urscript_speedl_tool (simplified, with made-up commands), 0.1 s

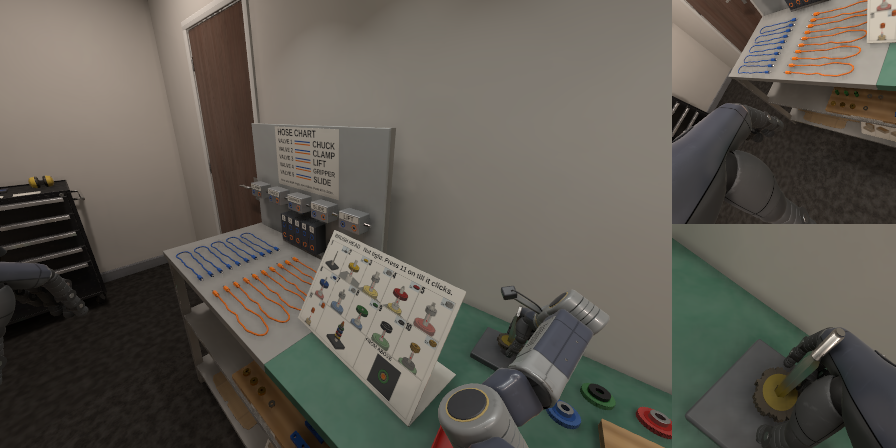R 449 537 543, -22 97 14, 54 0 84, 47, tips 15 4 124, 15 89 125, 6 43 74, -10 40 66, -21 39 59. L -376 263 268, 0 100 0, 9 0 -100, 96, tips 15 12 123, 21 -106 124, 4 -106 125, -13 -107 122, -28 -104 102. Base. Camera 595, 0 37 93, 100 0 0

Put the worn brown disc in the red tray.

right: speedl(in_tool([0.000, 0.000, 0.000, 0.00, 0.00, 0.00]), a=5)
right: rq_move(144)
right: set_thumb([0.000, 0.046, 0.000])
right: set_index([0.000, -0.052, 0.000])
right: set_middle([0.000, 0.000, 0.000])
right: set_ring([0.000, 0.000, 0.000])
right: set_little([0.000, 0.000, 0.000])
left: speedl(in_tool([0.000, 0.000, 0.000, 0.00, 0.00, 0.00]), a=5)
left: rq_move(0)
left: set_thumb([0.000, 0.000, 0.000])
left: set_index([0.000, 0.000, 0.000])
left: set_middle([0.000, 0.000, 0.000])
left: set_ring([0.000, 0.000, 0.000])
left: set_little([0.000, 0.000, 0.000])
set_base([0.000, 0.000, 0.00])
